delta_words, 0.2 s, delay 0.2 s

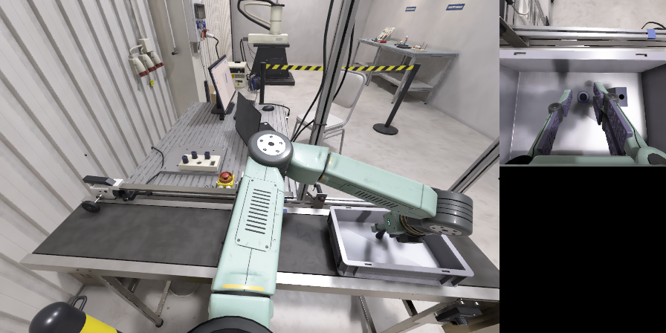R 419 518 330, 15 89 43, 99 -11 -13, 36. Base. Camera 581, 0 63 78, 100 0 0

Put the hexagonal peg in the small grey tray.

R up 5 tipaway 0 open 9 B500500500
